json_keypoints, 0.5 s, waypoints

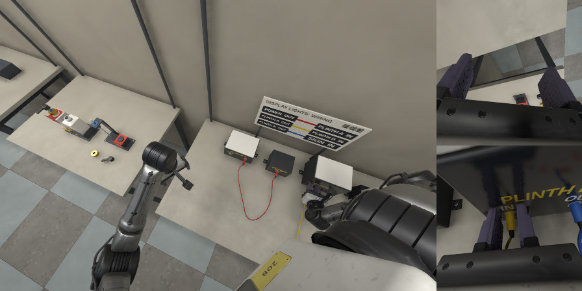R 41 -518 870, 44 -76 -47, -86 -51 1, 23. L 449 -4 1094, 0 0 -100, 0 100 0, 94. Base. Camera 209 -37 1699, 35 -26 -90, -60 -80 0
{"right": {"points": [-12.8, -426.2, 926.5, 59.3, -506.9, 870.3, 21.9, -528.9, 870.6]}, "left": {"points": [448.6, -3.9, 1213.6, 448.5, 53.2, 1093.6, 448.6, -60.8, 1093.5]}, "base": [0.0, 0.0, 0.000]}

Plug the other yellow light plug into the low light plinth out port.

{"right": {"points": [-38.4, -395.7, 966.8, 43.0, -468.1, 910.3, 1.4, -497.3, 910.7]}, "left": {"points": [448.7, -3.9, 1213.6, 448.6, 53.2, 1093.6, 448.7, -60.8, 1093.5]}}
